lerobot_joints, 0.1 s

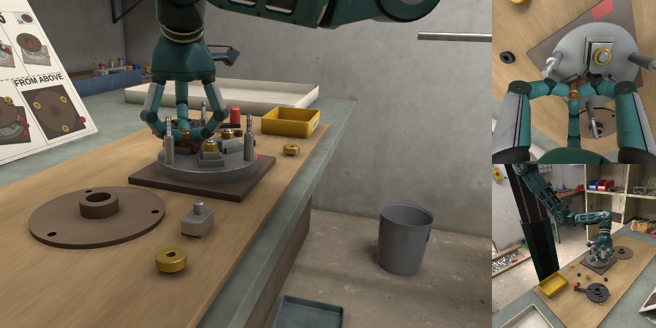R joints -43 28 72 -40 -93 -101, 462 266 61, 0 0 -100, -77 64 0, 15, tips 0 -17 136, 13 8 136, -13 8 136. Torso joints 794. Base. Camera 21 681 237, 58 -74 -34, -78 -62 2
{"j1.pos": -43.4, "j2.pos": 27.5, "j3.pos": 72.2, "j4.pos": -39.7, "j5.pos": -93.4, "j6.pos": -101.3, "grip.pos": 10, "thumb_x.pos": 0.0, "thumb_y.pos": -17.3, "thumb_z.pos": 135.6, "index_x.pos": 13.5, "index_y.pos": 7.8, "index_z.pos": 135.8, "middle_x.pos": -13.1, "middle_y.pos": 7.6, "middle_z.pos": 136.0, "t1.pos": 794.3, "forward.pos": 0.0, "left.pos": 0.0, "turn_left.pos": 0.0}

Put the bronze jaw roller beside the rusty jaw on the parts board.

{"j1.pos": -43.4, "j2.pos": 27.6, "j3.pos": 72.7, "j4.pos": -39.7, "j5.pos": -93.9, "j6.pos": -101.7, "grip.pos": 0, "thumb_x.pos": 0.0, "thumb_y.pos": -13.4, "thumb_z.pos": 133.3, "index_x.pos": 8.2, "index_y.pos": 4.2, "index_z.pos": 132.3, "middle_x.pos": -8.3, "middle_y.pos": 4.7, "middle_z.pos": 132.3, "t1.pos": 794.3, "forward.pos": 0.0, "left.pos": 0.0, "turn_left.pos": 0.0}
